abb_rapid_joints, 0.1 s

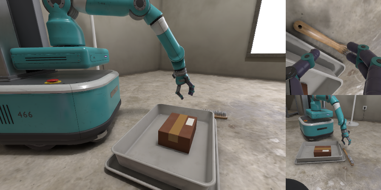R joints -11 84 62 11 18 -29, 597 118 108, 31 13 -94, 88 34 34, 40, tips 0 -28 122, 10 27 124, -10 26 123. Torso joints 5. Camera 388 -592 333, -4 95 -30, 100 3 -2
MoveAbsJ [-10.7,83.5,61.8,10.7,18.2,-29.3], vmax, fine, tool0;
g_MoveTo 40.0;
Set_thumb [0.0,-27.8,122.3];
Set_index [9.7,26.6,123.6];
Set_middle [-9.7,26.5,123.5];
Set_torso [5.3];

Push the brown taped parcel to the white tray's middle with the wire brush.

MoveAbsJ [-12.5,84.4,60.8,-0.1,19.2,-26.8], vmax, fine, tool0;
g_MoveTo 40.3;
Set_thumb [0.0,-28.9,121.9];
Set_index [9.7,27.1,123.8];
Set_middle [-9.7,27.3,122.8];
